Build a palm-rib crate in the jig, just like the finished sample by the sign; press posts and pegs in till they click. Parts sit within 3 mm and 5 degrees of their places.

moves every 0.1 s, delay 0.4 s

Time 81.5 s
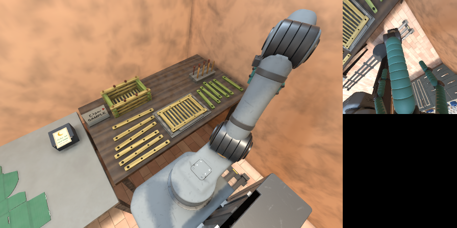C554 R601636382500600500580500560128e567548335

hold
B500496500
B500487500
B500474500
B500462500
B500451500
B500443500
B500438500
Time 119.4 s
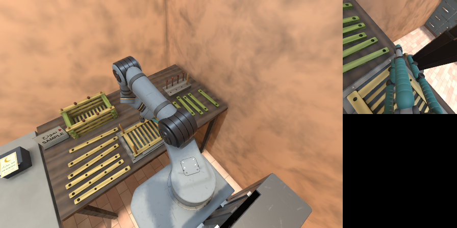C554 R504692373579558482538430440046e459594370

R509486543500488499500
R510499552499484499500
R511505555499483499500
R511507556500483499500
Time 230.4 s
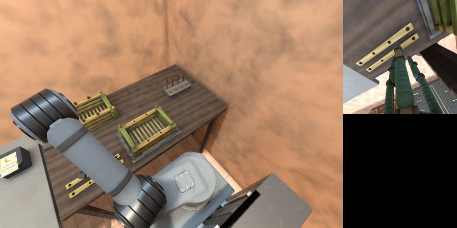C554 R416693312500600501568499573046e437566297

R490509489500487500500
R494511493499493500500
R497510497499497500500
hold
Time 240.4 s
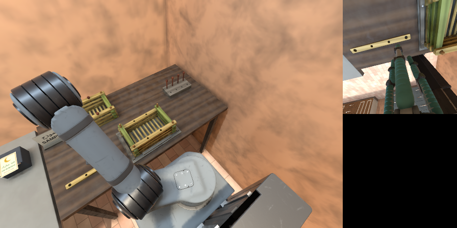C554 R416682319501600500541499591047e442557300

R495532499
R499519500
R500508501
hold
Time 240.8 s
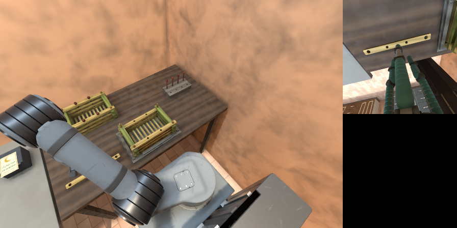C554 R401693312501600500540499591047e430568295

hold
hold
hold
R500506500
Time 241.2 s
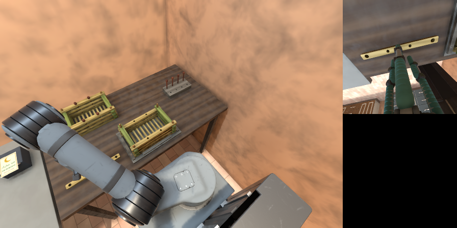C554 R400700311500600500540500591047e426575296

R500512500
R499515501
R499515501
R500514500
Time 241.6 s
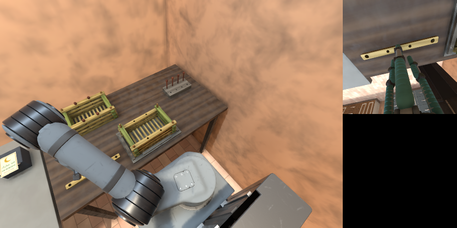C554 R400700311500600500540500591047e426575297

R500512500
R500510500
R500509500
R500506500
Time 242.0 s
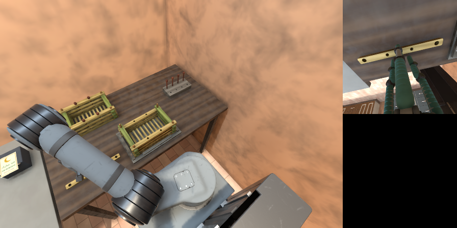C554 R400706311500600500540500591047e424579298

R500502500
hold
hold
R500500500500500500460
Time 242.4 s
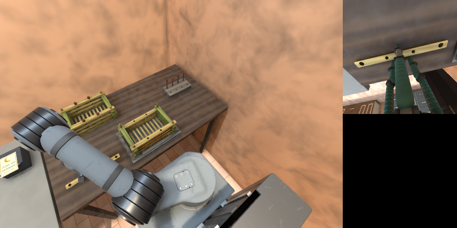C554 R400711312500600500540500591047e422583299

R500500500500500500460
R500500500500500500460
R500500500500500500460
R500500500500500500490
R500500500500500500490
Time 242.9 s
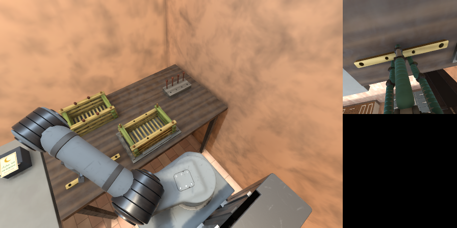C554 R400711312500600500540500591047e422583299

R500500500500500500490
hold
R500499500
R500493500
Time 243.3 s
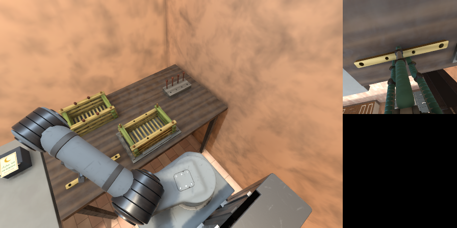C554 R400711312500600500540500591036e422583299

R500483500
R501469500
R501457500
R502450502
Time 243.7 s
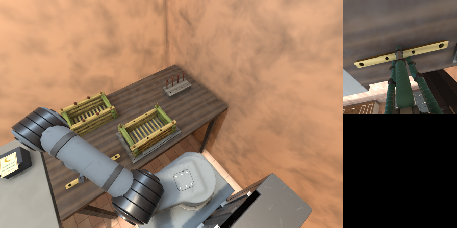C554 R400711312500600500540500591035e422583299

R504450506
R512458517
R520470529
R527484539
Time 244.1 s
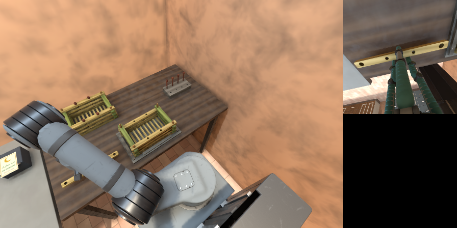C554 R400698312499600500540500591035e426573296

R530493543e518495527
R530497544e517499527
R530498544
R531498543
